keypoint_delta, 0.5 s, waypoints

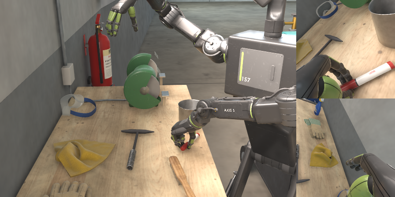R -96 233 1275, 0 100 0, -70 0 -71, 96, tips 15 -12 123, 21 106 124, 4 106 125, -13 107 122, -28 104 102. L 130 632 1057, 8 99 11, 85 0 -53, 15, tips 15 -30 124, 25 -59 126, 6 -59 125, -10 -40 59, -21 -39 54. Camera 648, -1 38 92, 100 2 0

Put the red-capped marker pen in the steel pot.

R500500500500500500500500500 L512437514467503505494500494t502483495i498509497m500507497r500499498l500499499
